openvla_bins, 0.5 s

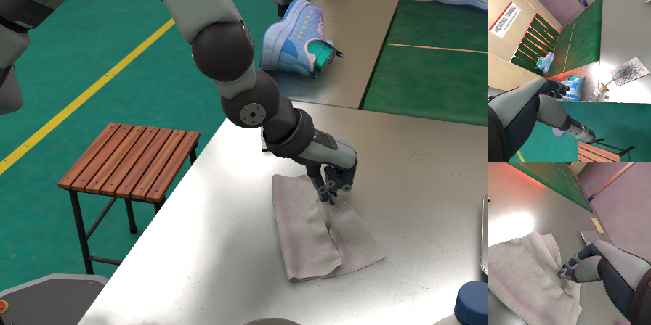R 120 42 778, 11 80 59, 98 -18 6, 0, tips 12 31 106, 14 43 105, 6 37 55, -9 36 48. L -94 -295 946, 4 81 58, -90 28 -32, 81, tips 13 10 103, 18 -89 104, 3 -89 105, -11 -90 102. Camera 543, -5 -81 -58

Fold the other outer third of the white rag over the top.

122 132 130 132 149 109 1 128 128 128 128 128 128 128 128 128 128 128 128 128 128 128 128 128 128 255 128 128 128 128 128 128 128 128 128 128 128 128
